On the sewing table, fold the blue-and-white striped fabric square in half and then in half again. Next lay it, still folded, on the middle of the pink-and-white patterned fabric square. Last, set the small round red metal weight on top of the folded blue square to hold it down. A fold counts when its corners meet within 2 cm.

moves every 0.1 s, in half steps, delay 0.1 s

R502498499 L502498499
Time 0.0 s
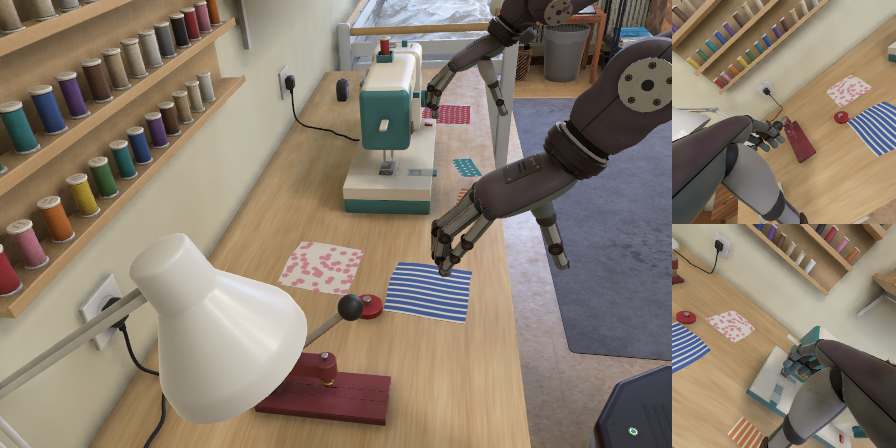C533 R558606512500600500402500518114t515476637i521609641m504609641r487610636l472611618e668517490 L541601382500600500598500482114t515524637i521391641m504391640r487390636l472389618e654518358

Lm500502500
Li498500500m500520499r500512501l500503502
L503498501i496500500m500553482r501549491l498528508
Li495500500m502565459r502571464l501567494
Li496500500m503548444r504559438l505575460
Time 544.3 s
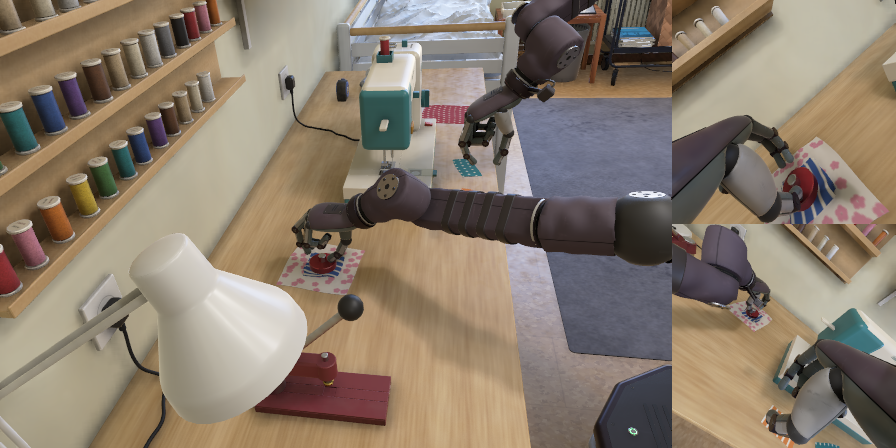C533 R564627500500600500402500518016t515519639i515565640m507535580r491532571l478532563e667531525 L477658471468594513586534462034t515483638i523435640m506434640r491467568l478468562e594606400

L503490497
L503472497t499509501
L503448497t499506501
L505426496t500497501
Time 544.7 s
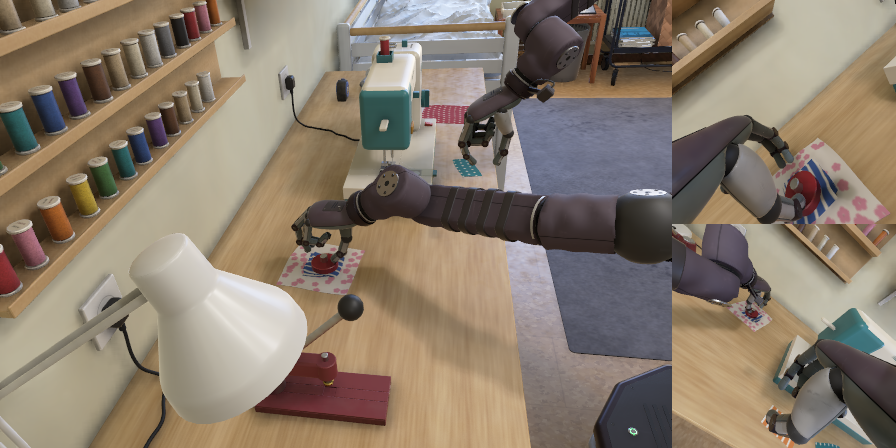C533 R564628500500600500402500518016t515519639i515565640m507535580r491532571l478532563e667531525 L477655471469594513586534462043t514492640i523435640m506434640r491468570l478468562e593603399

L523422486t501491500
L542426474t501491499
L559432462t500494499
L569432455502500499500t500497500e502444388
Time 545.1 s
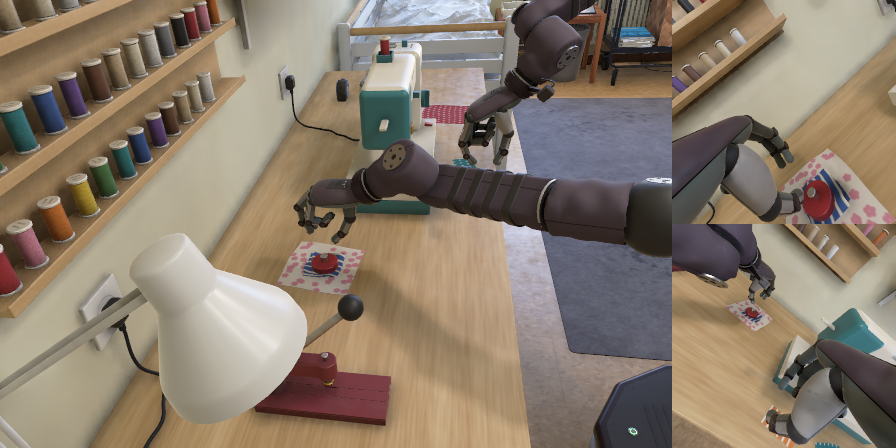C533 R564627500500600500402500518016t515519639i515565640m507535580r491532571l478532563e667531525 L483642468468594513586535462033t515483639i523435640m506434640r491468570l478468562e592593387

L573434453e508452394
L575438453
L575446453
L573452453
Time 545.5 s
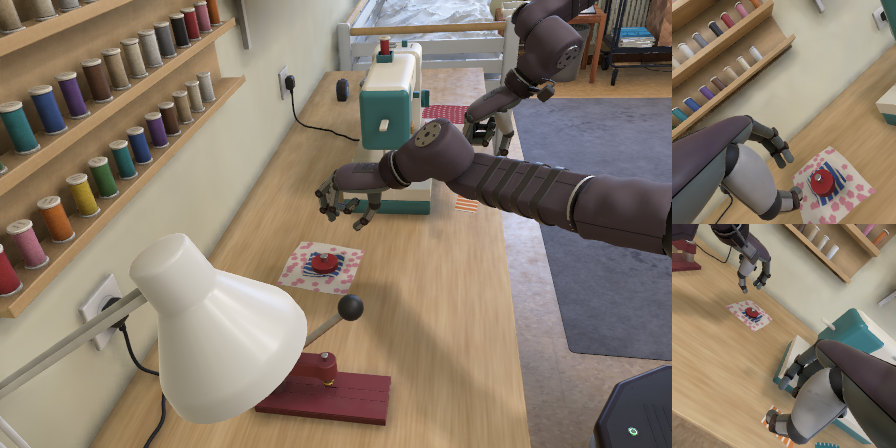C533 R564627500500600500402500518016t515519639i515565640m507535580r491532571l478532563e667531525 L495631460468594514586535463032t515482640i523435640m506434640r491468570l478468562e594585368

L573458453
L572464456
L565472460
L552478466
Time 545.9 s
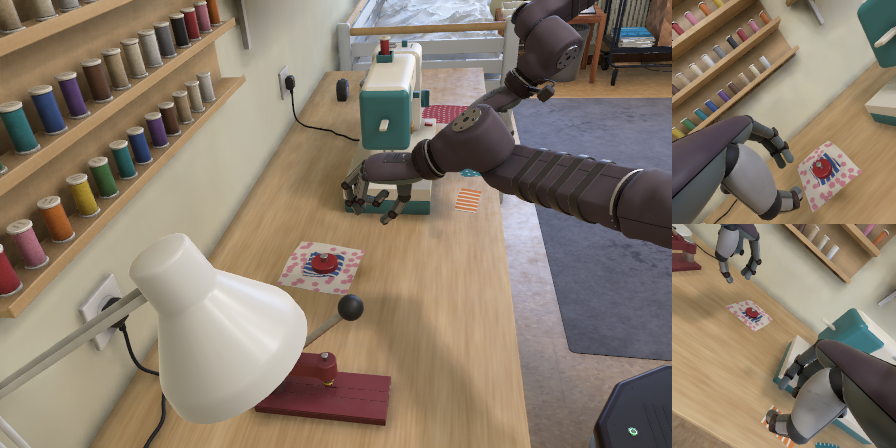C533 R564627500500600500402500518016t515519639i515565640m507535580r491532571l478532563e667531525 L507625452468594514586535463032t515482640i523435640m506434640r491468570l478468562e599577355

L533488479
hold
hold
hold
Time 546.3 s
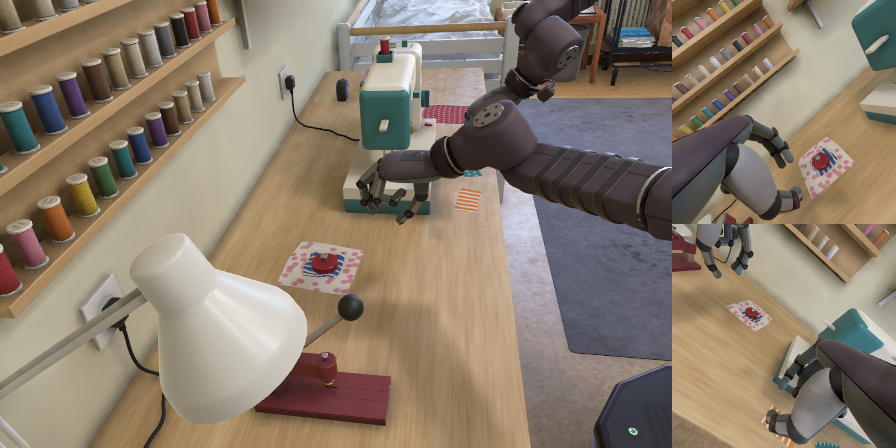C533 R564627500500600500402500518016t515519639i515565640m507535580r491532571l478532563e667531525 L511624450468594514586535463032t515482640i523435640m506434640r491468570l478468562e601575352

hold
hold
hold
hold
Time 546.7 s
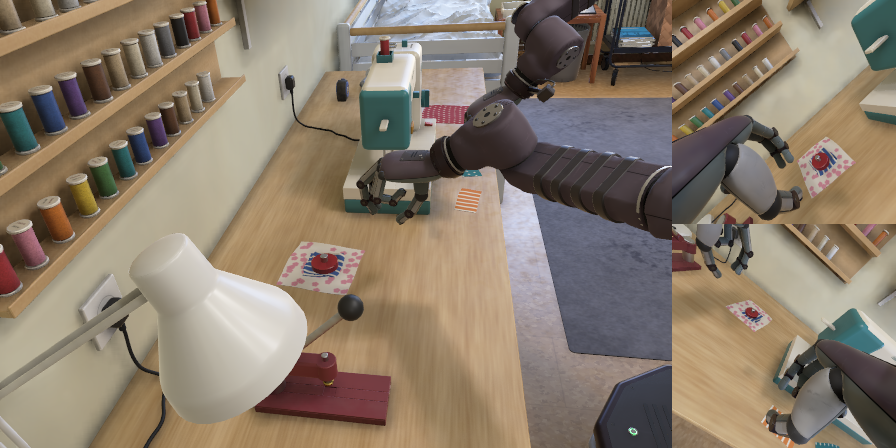C533 R564627500500600500402500518016t515519639i515565640m507535580r491532571l478532563e667531525 L511623450468594514586534463032t515482640i523435640m506434640r491468570l478468562e601575352

hold
hold
hold
hold
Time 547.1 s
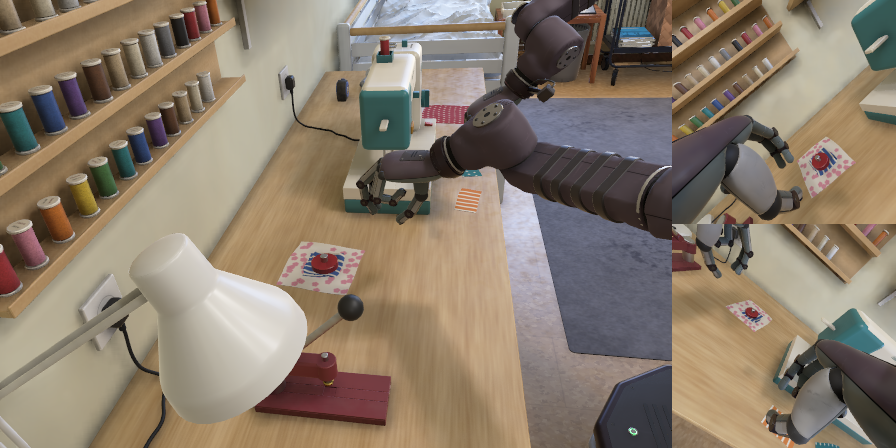C533 R564627500500600500402500518016t515519639i515565640m507535580r491532571l478532563e667531525 L511623450468594514586534463032t515482640i523435640m506434640r491468570l478468562e601575352

done
